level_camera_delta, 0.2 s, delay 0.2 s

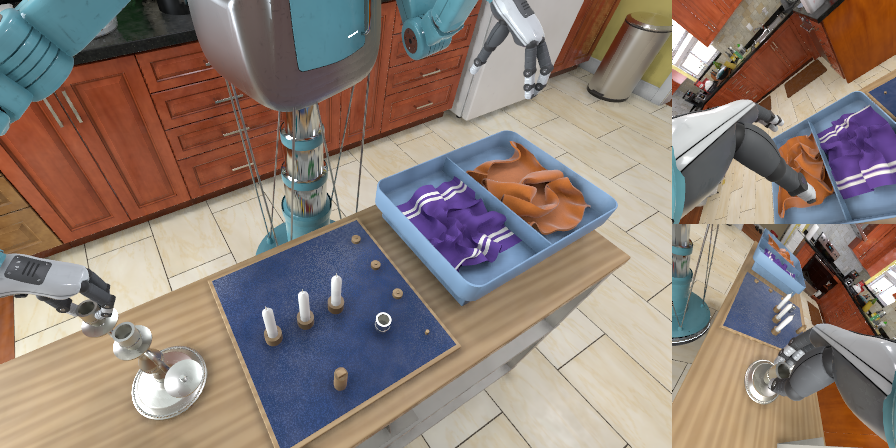R -372 521 275, 0 100 -1, 100 0 8, 20, tips 15 30 124, 24 63 125, 7 66 125. L 316 341 659, 0 100 0, -70 0 72, 96, tips 15 12 123, 21 -106 124, 4 -106 125. Base. Camera 713, 1 75 66, 100 -2 0

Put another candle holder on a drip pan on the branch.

R500507500500500500485t503523492i498488496m500490496 B500500500
